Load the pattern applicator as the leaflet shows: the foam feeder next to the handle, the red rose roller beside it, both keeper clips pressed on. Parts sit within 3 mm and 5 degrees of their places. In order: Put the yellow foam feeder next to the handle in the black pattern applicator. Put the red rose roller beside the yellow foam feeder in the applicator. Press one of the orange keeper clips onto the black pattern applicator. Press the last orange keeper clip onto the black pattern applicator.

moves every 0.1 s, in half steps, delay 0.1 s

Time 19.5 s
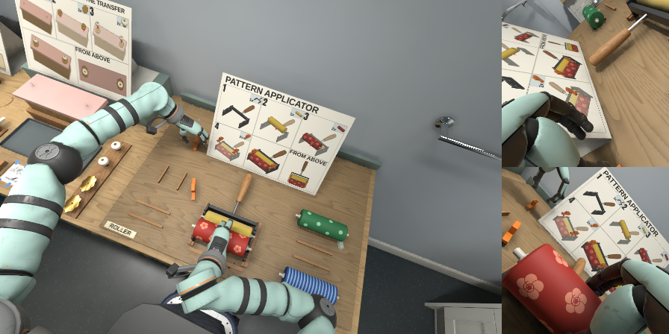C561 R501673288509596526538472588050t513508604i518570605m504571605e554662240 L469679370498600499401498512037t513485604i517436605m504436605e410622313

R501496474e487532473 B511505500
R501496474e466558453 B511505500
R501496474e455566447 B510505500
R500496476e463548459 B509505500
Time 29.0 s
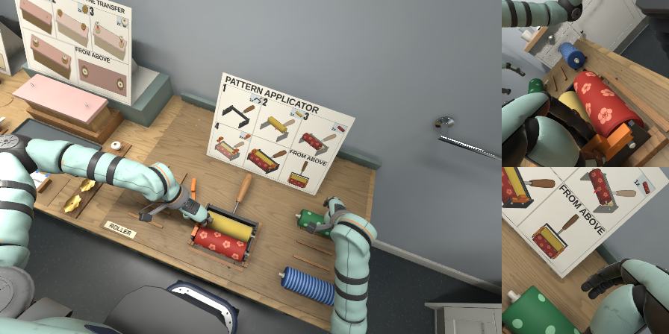C561 R576669304500600502539498592063t513502605i518577606m504577605e571668222 L479681301500600499406501535010t513475604i518453606m503452605e387624317

L498498500t500502500i500498500m500497500
L496498499t500506500i500493500m500493500
L496496499t500507500i500489500m500491500
L496492497t500504500
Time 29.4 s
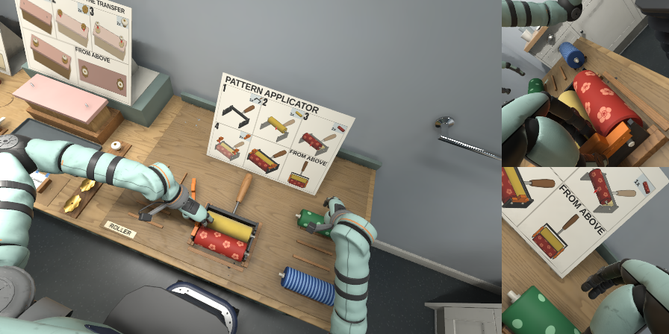C561 R576669304500600502539498592063t513502605i518577606m504577605e571668222 L479682301500600499406501535019t513479604i518448606m503447605e386624317

L496482497t500501500m500496501
L496472497502502502500
L490472500m500499500
L484478501500502502500
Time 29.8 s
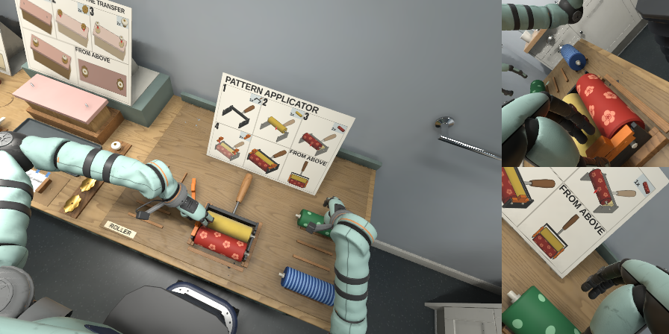C561 R576669304500600502539498592063t513502605i518577606m504577605e571668222 L478678301500600499407500536028t513481604i518441606m503441606e386621317

L482492501499504504500
L481502503
L487510502
L494512499
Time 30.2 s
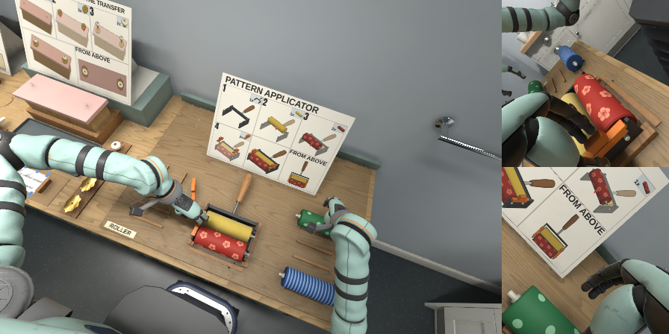C561 R576669304500600502539498592063t513502605i518577606m504577605e571668222 L474677302498600499407498538028t513481604i518440606m503441605e383619316

L498510498
L498510500
R498498500 L498510500
L498508500
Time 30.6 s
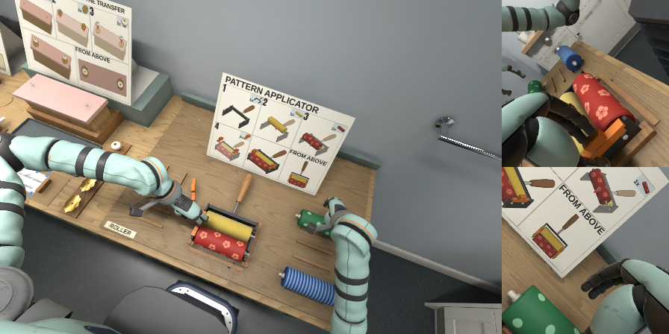C561 R576669304500600503539498592063t513502605i518577606m504577605e571668222 L474678302499600499407499537027t513481604i517441605m503441605e382620316

L496494499
L496478499m500499501
L500460498
L501452496
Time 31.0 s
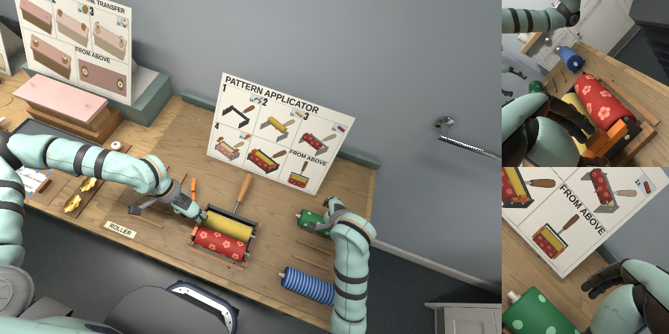C561 R575669304500600502539498592063t513502605i518577606m504577605e571668222 L474675302498600499407498537028t513481604i518440606m503441605e382619316

L499468496
L498488498
hold
hold
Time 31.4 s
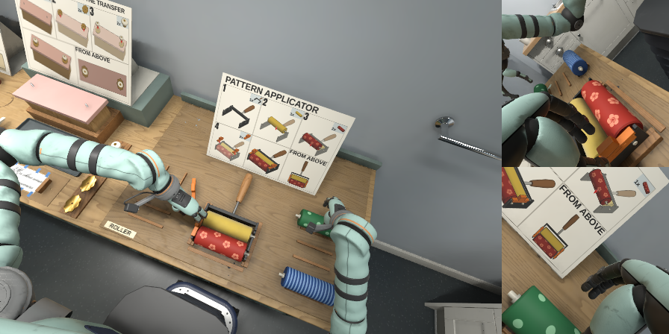C561 R575669304500600503539498592063t513502605i518577606m504577605e571668222 L474670302498600499407498537028t513481604i518440606m503440606e382615316

L498498524500490500500t500502500i500498500m500498500e494492499
L494500552500480500500t500504500i500496500m500496500
L491510572502472500500t500504500
L489518583502466500500
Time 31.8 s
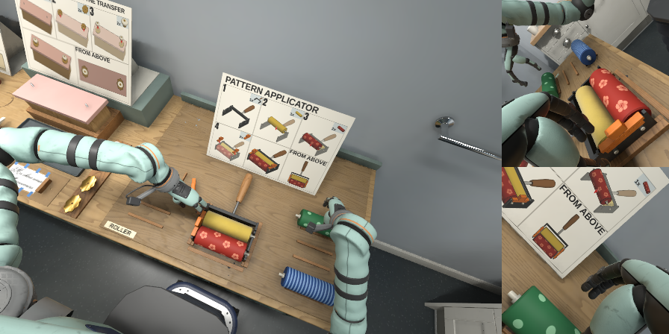C561 R576669304500600502539498592063t513502605i518577606m504577605e571668222 L473670310498600499404498528033t513483604i518438606m503438606e381614315

L488528585500464500500
L489532581500466500500
L492526566502472500500
L496516544502480500500
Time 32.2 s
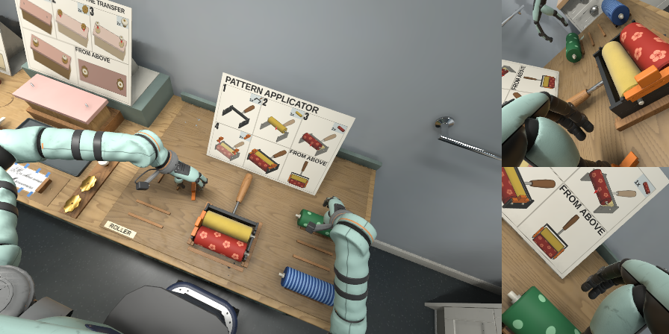C561 R575669304500600502539498592063t513502605i518577606m504577605e571668222 L471677328498600498400498503036t513485604i518436606m503436606e379616315

L498508520502488500500
hold
L498498498
hold
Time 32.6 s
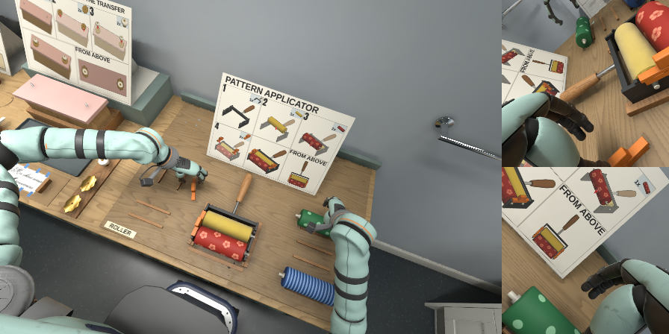C561 R575669304500600502539498592063t513502605i518577606m504577605e571668222 L470679332498600498400498495036t513485604i518436606m503436606e379618315

L498502498t500497500i500504500m500504500
L498524498i500503500m500502500
L496548499t500493499i500505499m500503499
L496554499t500496500i500505500m500505500
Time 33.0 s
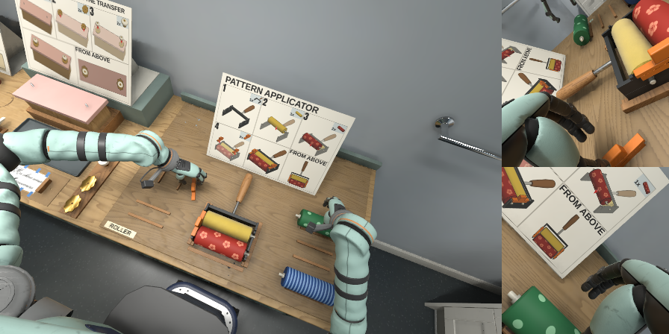C561 R575669304500600502539498592063t513502605i518577606m504577605e571668222 L470683332498600498400498495031t513483604i518439606m503439606e379619315

L498550500t500496500i500505500m500506500
L498530498i500504500m500505500
L500510498t500497501i500506500m500506500
L500500498t500497500i500505500m500506500
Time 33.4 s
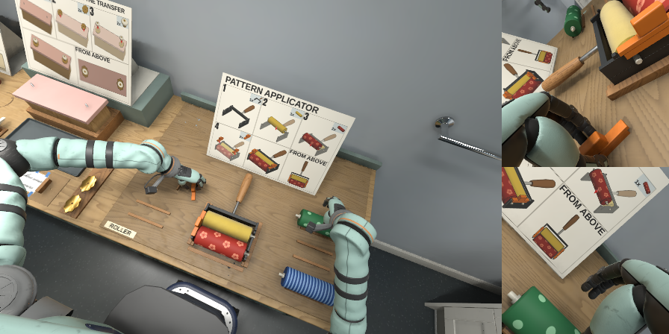C561 R575669304500600502539498592063t513502605i518577606m504577605e571668222 L470692332498600498400498495020t513478604i518445605m503445605e380625315

Lt500496500i500505500m500506500
Lt500495500i500506500m500506500
L500494498t500495500i500506500m500506500
L500482498t500497500i500506500m500506500
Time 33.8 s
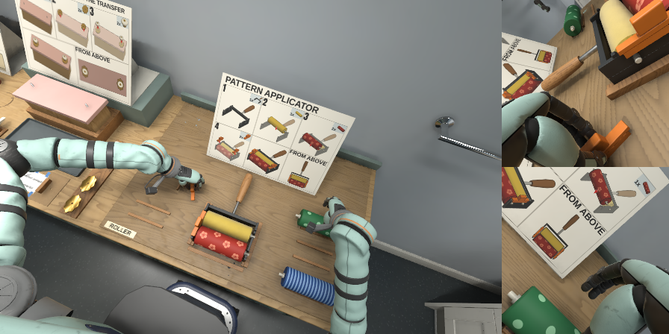C561 R575669304500600502539498592063t513502605i518577606m504577605e571668222 L470692332498600498400498495010t513474605i518452606m503452606e380625315

L500468498t500496499i500503499m500501499
L508448491500504498500t500491497i499504498m500501498
L518432479500510498500t501486495i499506496m501502497
L538436460500514500500t501488496m501504498
